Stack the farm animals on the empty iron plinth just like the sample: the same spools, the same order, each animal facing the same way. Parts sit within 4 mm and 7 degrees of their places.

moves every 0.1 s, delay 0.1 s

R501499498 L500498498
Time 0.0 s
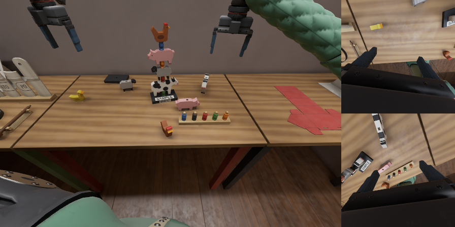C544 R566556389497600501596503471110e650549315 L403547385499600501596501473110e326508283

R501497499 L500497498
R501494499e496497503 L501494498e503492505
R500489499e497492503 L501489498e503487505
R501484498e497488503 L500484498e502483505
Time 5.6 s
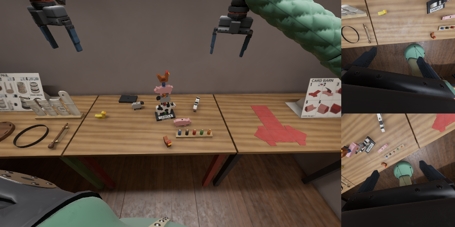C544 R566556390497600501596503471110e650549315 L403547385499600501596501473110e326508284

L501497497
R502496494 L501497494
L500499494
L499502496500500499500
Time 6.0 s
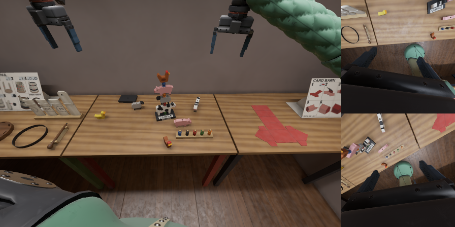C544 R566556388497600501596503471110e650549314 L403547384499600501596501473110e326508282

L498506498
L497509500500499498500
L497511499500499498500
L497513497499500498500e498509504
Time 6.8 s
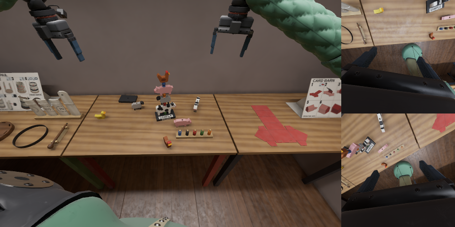C544 R566556389497600501596503471110e650549314 L401558384505600499596495474110e322518282

L502522498499500497500e497524510
L504524498499501497500e497527511
L506525498499501496500e497531512
L509526498499501496500e498537516
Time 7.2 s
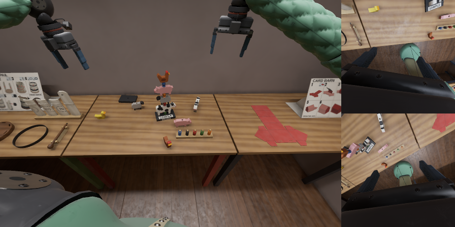C544 R566556389497600501596503471110e650549314 L402568384510599498596490473110e320525282

L512525498499502496500e500540520
L516527499499503496500e500544521
R501499498 L519527499499503496500e502545523
L523528499499503496500e503546524
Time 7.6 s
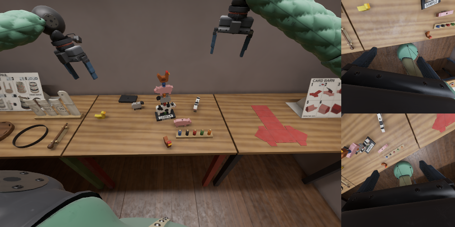C544 R567556389497600501596503471110e650549314 L408580385516599495594483471110e319536286

L526527499499504496500e506546526
L529526499499505496500e508546526
L533526499499505496500
L536524499500505497500e512540531
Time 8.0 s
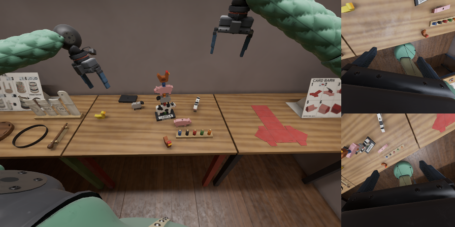C544 R567556389497600501596503471110e651549314 L419593385522597492591477465110e321551293

L539523497500506497500e515532532
L546523496500508496500e519533536
L554525495500509496500e523536541
L550519496501509498500e522526538
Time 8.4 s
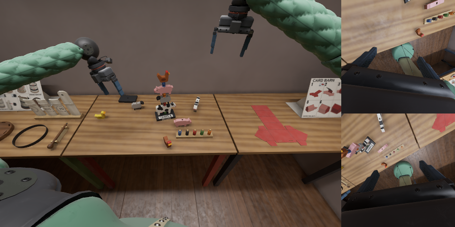C544 R567556389497600501596503471110e651549314 L437603384526596489586472457110e326563304

L546515494501508498500e523522535
L547513492501509498500e526519537
L548512490501509499500e526515537
L545510490502509500500e527512536
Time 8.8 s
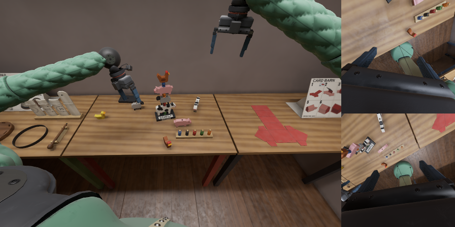C544 R566556388497600501596503471110e650549314 L457611382526596486579471446110e334572318

L545509489502509500500e529509536
L544507488502509500500e529504535
L543506487502510500500e529501534
L541505486503510501500e530500533
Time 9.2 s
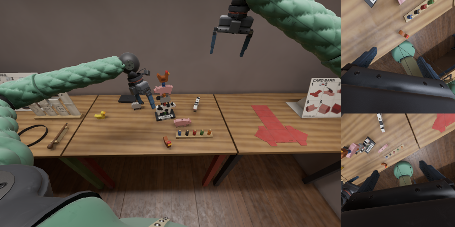C544 R566556388497600501596503471110e650549314 L476615377524596486570473434110e345574332

L539504485503509502500e530498532
L536504484503509502500e530496530
L533503485503509502500e529492528
L531503485504509502500e530489527
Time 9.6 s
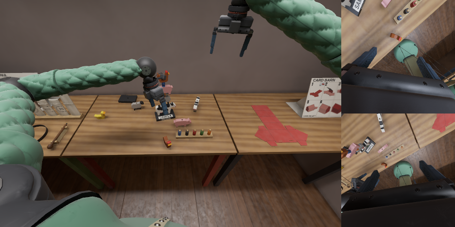C544 R566556388497600501596503471110e650549314 L492618371519597487561478424110e357572345

L528503485504509503500e531488526
L525503485503508503500e528488523
L523502486503507503500e527487521
L520502487504507503500e526486519
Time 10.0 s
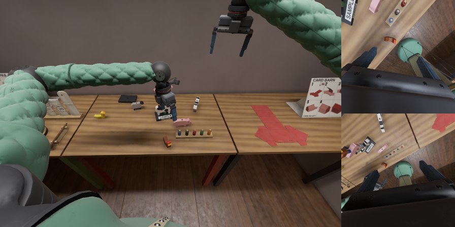C545 R566556388497600501596503471110e649549314 L504620365514599490552484416110e368567355

L517503487504507503500e525485517
L515502489503507503500e524485516
L513501490503506503500e522485514
L510502491503505503500e522487512
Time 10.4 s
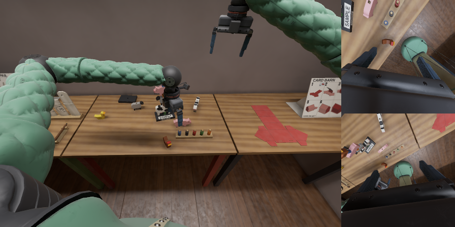C544 R565555388497600501596503471110e649548314 L511621360508599494543491410110e378558363

L509500492504505503500e520486511
L507502492503504503500e517490509
L506500493502504503500e515490508
L505502494502503502500e515491507
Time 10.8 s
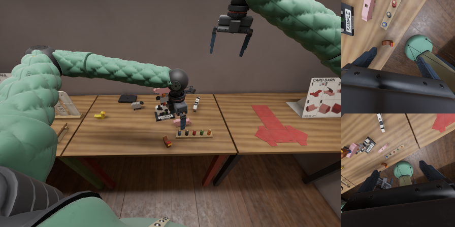C544 R565556388497600501596503471110e649548314 L514622357503600498537497407110e385552366

L505500495502503502500e513492506
L504500496502502502500e511493506
L502501496e509498503
L502497498501501500500e506497502
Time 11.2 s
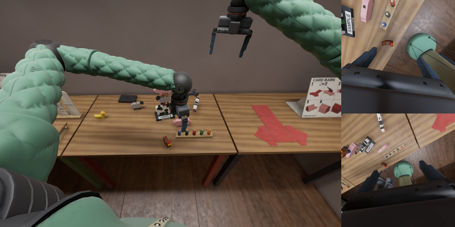C545 R565557388497600501596503471110e649550314 L515624356500600500534500406110e390549369

Le504502501
hold
L501500498500500501500
hold
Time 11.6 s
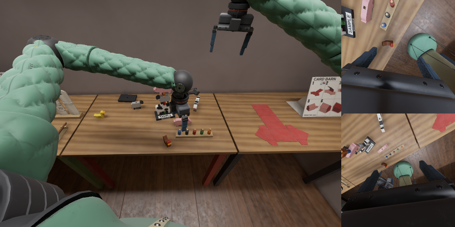C545 R565554388497600501596503471110e649548314 L516622356500600501533501406110e391545369

L501499498
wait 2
L501498498
L501497497
hold
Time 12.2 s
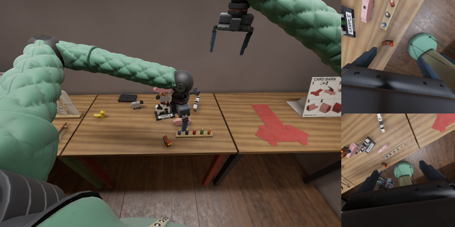C545 R565554388497600501596503471110e649548314 L516622356500600501533501406110e391545369

L501498497
hold
hold
L505502502500500500460
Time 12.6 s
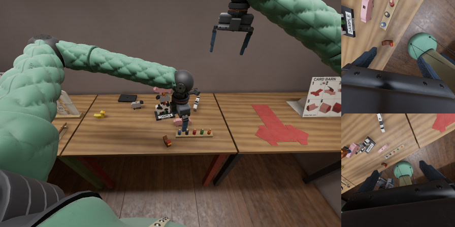C545 R565554388497600501596503471110e649548314 L516622355500600501533501406110e391545369

L511507506500501500460
L520517511501504500460
L527525515501507500460
L533533518500509500473
